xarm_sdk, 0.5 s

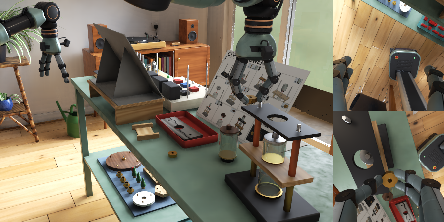R 407 -559 274, 0 1 -100, -72 69 0, 19, tips 0 -18 145, 12 18 146, -12 18 146. L 389 238 193, 0 0 -100, 0 -100 0, 126, tips 0 75 145, 12 -74 147, -12 -74 147. Base. Camera -304 -889 525, 72 60 -36, 64 -77 0
right.set_servo_cartesian([407.4, -558.6, 274.3, 179.8, 0.2, -133.9])
right.set_gripper_position(129)
right.move_thumb(0.0, -18.3, 144.9)
right.move_index(11.5, 17.8, 146.0)
right.move_middle(-11.5, 18.2, 146.3)
left.set_servo_cartesian([389.4, 238.4, 193.3, -179.9, 0.1, 0.0])
left.set_gripper_position(850)
left.move_thumb(0.0, 75.1, 145.4)
left.move_index(11.5, -74.1, 146.5)
left.move_middle(-11.5, -74.1, 146.5)
base.move(0.0, 0.0, 0.0)

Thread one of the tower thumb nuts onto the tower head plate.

right.set_servo_cartesian([396.5, -647.0, 275.5, 179.9, 0.2, -133.9])
right.set_gripper_position(30)
right.move_thumb(0.0, 1.3, 136.4)
right.move_index(11.5, 2.2, 140.1)
right.move_middle(-11.5, 0.7, 139.4)
left.set_servo_cartesian([389.4, 238.3, 193.4, -179.9, 0.1, 0.0])
